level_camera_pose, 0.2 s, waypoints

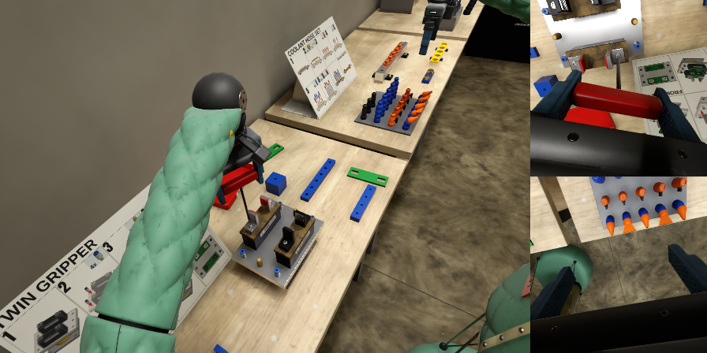R 473 420 979, 0 100 0, 54 0 84, 110. L -101 457 442, 0 100 -1, -84 0 -55, 83. Base. Camera 738, -7 70 72, 99 11 0
R618605495500600500554500584110 L475614361500600499416500445083 B500500500

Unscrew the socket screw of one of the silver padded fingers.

L475616361500600500414500449060
